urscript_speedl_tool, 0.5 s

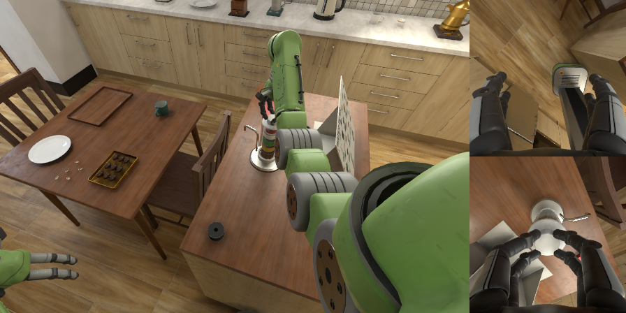R 139 553 650, 0 100 0, -63 0 78, 18, tips 19 -18 145, 18 16 146, -18 17 146, -18 -20 145. L -451 592 115, 0 100 0, 88 0 47, 126, tips 18 74 147, 18 -74 147, -18 -74 147, -18 74 147. Base. Head -28 50. Camera 794, 0 77 64, 100 0 0

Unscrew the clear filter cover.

speedl(in_tool([0.001, -0.001, -0.003, -0.01, 0.00, -2.02]), a=5) # right
rq_move(249) # right
set_thumb([0.000, 0.000, 0.000]) # right
set_index([0.000, 0.000, 0.000]) # right
set_middle([0.000, 0.000, 0.000]) # right
set_ring([0.000, 0.000, 0.000]) # right
speedl(in_tool([-0.001, 0.000, 0.000, 0.00, 0.00, 0.00]), a=5) # left
rq_move(0) # left
set_thumb([0.000, 0.000, 0.000]) # left
set_index([0.000, 0.000, 0.000]) # left
set_middle([0.000, 0.000, 0.000]) # left
set_ring([0.000, 0.000, 0.000]) # left
set_base([0.000, 0.000, 0.000])
set_head([0.00, 0.00])
